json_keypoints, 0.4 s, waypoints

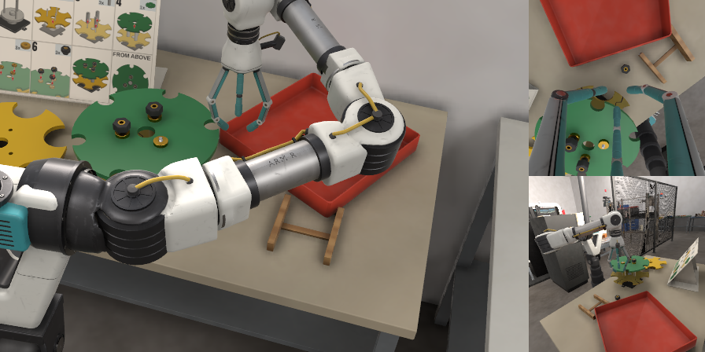R 516 -281 203, 1 0 -100, -99 -14 -1, 44, tips 0 -28 199, 24 15 200, -24 14 200. Base. Camera -632 -438 1140, 73 6 -68, 14 -99 7
{"arm": {"points": [515.7, -281.2, 322.6, 547.9, -276.1, 202.8, 484.8, -285.2, 202.4], "thumb": [0.0, -28.2, 199.4], "index": [24.2, 14.7, 199.5], "middle": [-24.3, 14.3, 199.5]}, "base": [0.0, 0.0, 0.000]}

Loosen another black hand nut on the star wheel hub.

{"arm": {"points": [523.1, -147.5, 355.7, 546.3, -169.8, 235.7, 500.2, -125.6, 235.6], "index": [24.0, 15.2, 199.5], "middle": [-23.6, 14.3, 199.5]}}
